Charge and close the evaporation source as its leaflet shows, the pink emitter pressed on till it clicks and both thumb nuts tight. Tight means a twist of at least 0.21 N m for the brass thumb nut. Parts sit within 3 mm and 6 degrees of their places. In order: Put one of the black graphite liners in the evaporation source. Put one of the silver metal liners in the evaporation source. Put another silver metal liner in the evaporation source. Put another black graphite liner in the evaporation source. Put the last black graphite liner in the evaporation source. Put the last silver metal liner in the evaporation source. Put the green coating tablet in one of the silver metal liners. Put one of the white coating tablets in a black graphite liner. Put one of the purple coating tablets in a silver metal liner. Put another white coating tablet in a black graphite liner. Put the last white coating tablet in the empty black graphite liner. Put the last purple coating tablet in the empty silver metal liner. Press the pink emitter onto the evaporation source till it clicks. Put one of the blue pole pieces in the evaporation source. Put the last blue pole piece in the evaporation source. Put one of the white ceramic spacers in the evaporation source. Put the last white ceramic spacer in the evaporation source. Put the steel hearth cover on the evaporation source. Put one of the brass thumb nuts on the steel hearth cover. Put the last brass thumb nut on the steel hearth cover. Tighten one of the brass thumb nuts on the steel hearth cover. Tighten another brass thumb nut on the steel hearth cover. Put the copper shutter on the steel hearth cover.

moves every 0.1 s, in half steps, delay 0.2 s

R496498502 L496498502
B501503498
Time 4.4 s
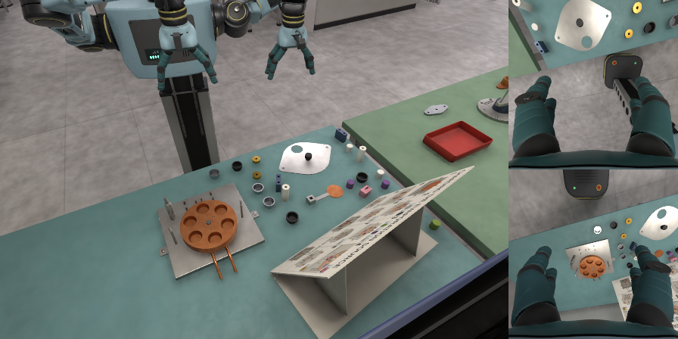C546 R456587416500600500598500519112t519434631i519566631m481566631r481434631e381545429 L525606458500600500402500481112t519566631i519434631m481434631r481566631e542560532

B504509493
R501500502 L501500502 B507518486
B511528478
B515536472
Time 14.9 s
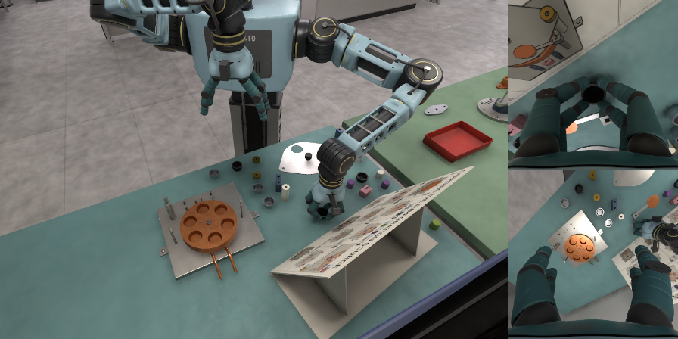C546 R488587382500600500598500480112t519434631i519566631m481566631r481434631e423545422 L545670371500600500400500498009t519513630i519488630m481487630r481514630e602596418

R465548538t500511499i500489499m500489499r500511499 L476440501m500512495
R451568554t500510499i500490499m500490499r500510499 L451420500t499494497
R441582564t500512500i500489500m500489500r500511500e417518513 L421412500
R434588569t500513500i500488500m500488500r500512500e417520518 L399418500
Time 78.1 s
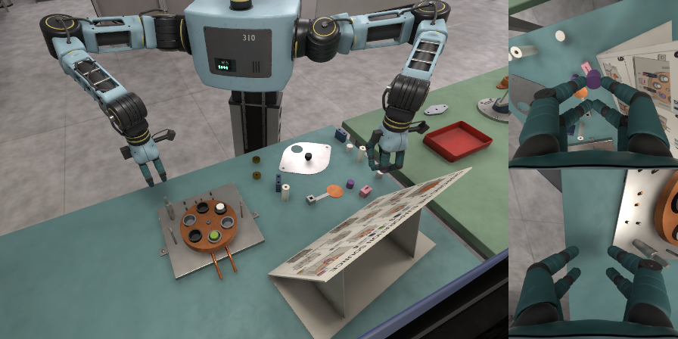C546 R423648391500600500551500414039t518473631i519527631m481528631r481473631e373571444 L577637384501600500503500400016t519517630i519484631m481493627r481505627e614575450

L366488440501598502500
L364492446498598501500
L363494451498596501500
L361494456498598501500e421548381
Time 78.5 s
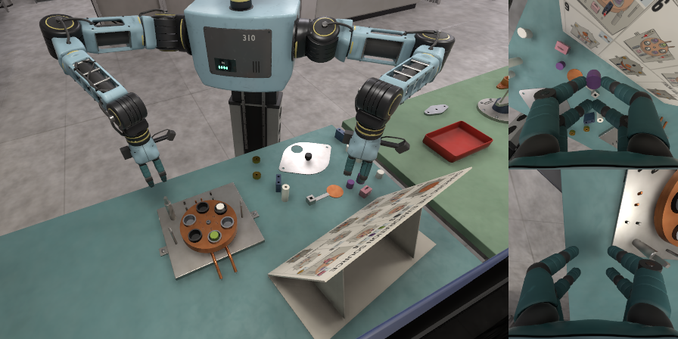C546 R423648391500600500551500414039t518473631i519527631m481528631r481473631e373571444 L556635374501600501450501414016t519517630i519484631m481493627r481505627e609586428

L359494462498598501500e411536388
L358494467498598501500
L356494473498596501500
L357494479498596501500
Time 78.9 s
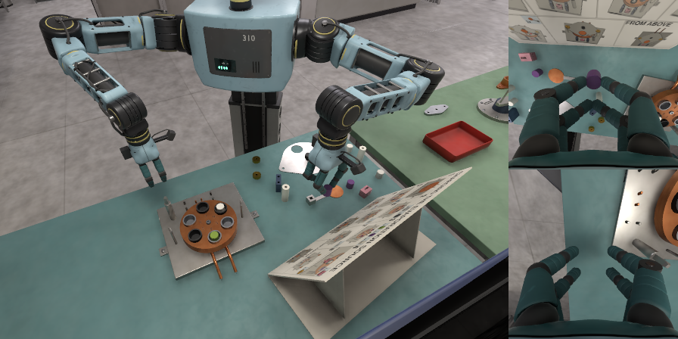C546 R423648391500600500551500414039t518473631i519527631m481528631r481473631e373571444 L534634366501600501412501453016t519517630i519484631m481493627r481505627e595593409

L355496484498598501500
L355500489498598501500
L356510490498598501500
L360522493499596503500t500490497i500517493
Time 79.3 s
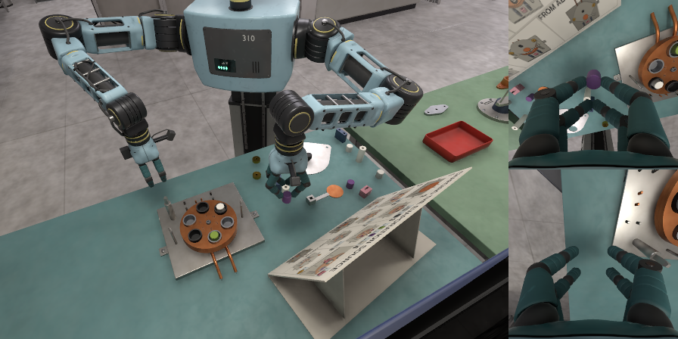C546 R423648391500600500551500414039t518473631i519527631m481528631r481473631e373571444 L510634363501600501400501506016t519517630i519484631m481493627r481505627e577595396

L370544492499588503500
L387568495499578503500
L415584496496562502500
L445588499496544502500
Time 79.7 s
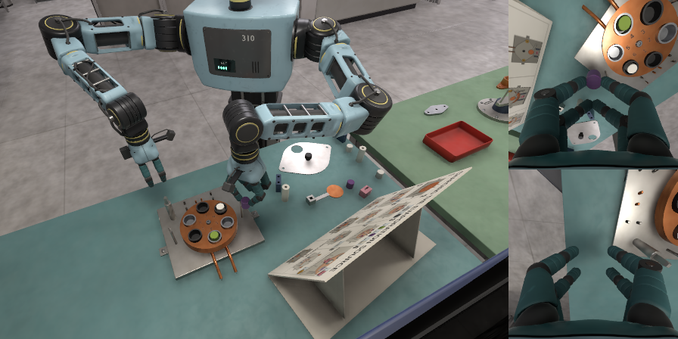C546 R423649391500600500551500414039t518473631i519527631m481528631r481473631e373571444 L489640361501600501416500554016t519517630i519484631m481493627r481505627e558597390

L472582498497526504500
L491572500
L500552500
L503532501
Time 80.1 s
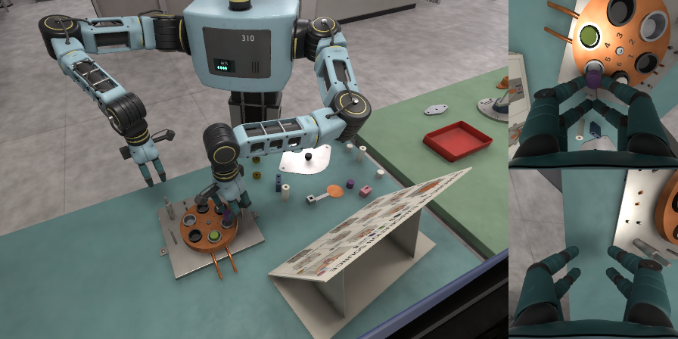C546 R423648391500600500551500414039t518473631i519527631m481528631r481473631e373571444 L481654361500600501428500570016t519517631i519484631m481493627r481505627e551601390

hold
L503504501
hold
hold
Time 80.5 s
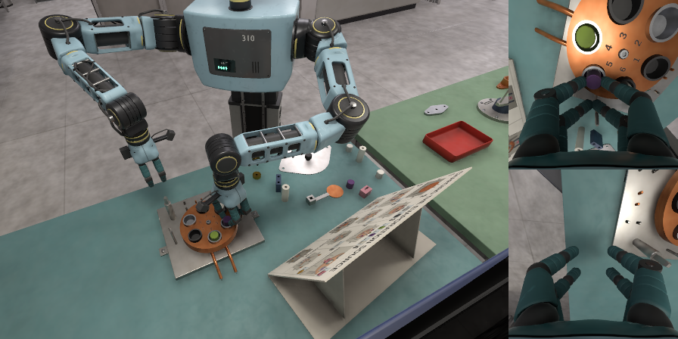C546 R423649391500600500551500414039t518473631i519527631m481528631r481473631e373571444 L481657361500600500428500570016t519517631i519484631m481493627r481505627e552603391

Lt500493498i500513495m500503499r500497499
L501500502t500497500i500505499m500501500r500499500
Lt500501500i500499500m500499500r500501500
Lt500503500i500497500m500497500r500503500
Lt500505499i500495499m500495500r500505500
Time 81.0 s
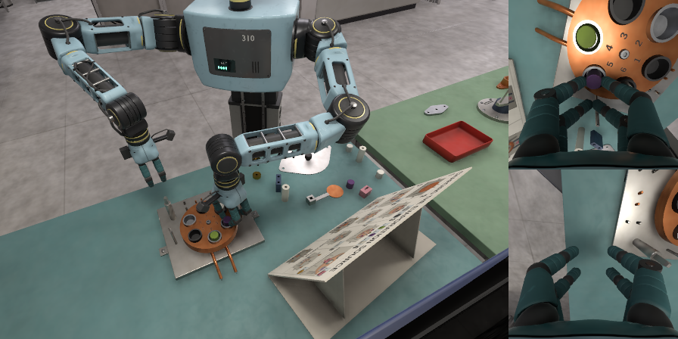C546 R423649391500600500551500414039t518473631i519527631m481528631r481473631e373571444 L481657360500600500428500570019t519518631i519483631m481492628r481506628e552603391

L504492503t500512499i500489499m500486502r500516502
L508470503500498500500t500508500i500491500m500485503r500517503
L520444503500496500500m500487503r500515503
L543420505500490500500m500492502
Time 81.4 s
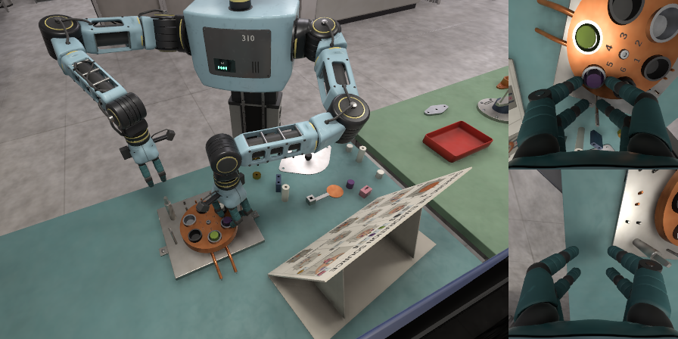C546 R423649391500600500551500414039t518473631i519527631m481528631r481473631e373571444 L481656361500600500428500569037t519528630i519474631m481481629r481518629e552602391

L571406507500486500500m500495501r500505501
L597408509500486500500
L615418509502486499500
L629430511501488497500r500501500
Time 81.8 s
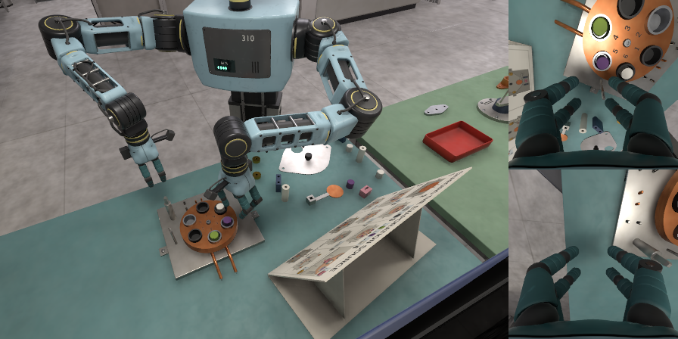C546 R423649391500600500551500414039t518473631i519527631m481528631r481473631e373571444 L490642361499600499424500565040t519528631i519472631m481473631r481527631e561597391

L635440510501488497500
L639448512501488497500
L640454514502488499500
L643458517504486498500
